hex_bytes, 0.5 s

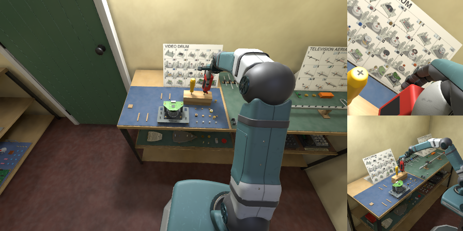R 198 543 680, -7 100 1, 14 0 99, 67, tips 10 5 123, 22 86 125, 5 88 125. Base. Head 10 53. Camera 729, 0 80 60, 100 0 0

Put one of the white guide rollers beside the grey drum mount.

8138047458008008004E280F8098067F58088047F87F3806800800800800800
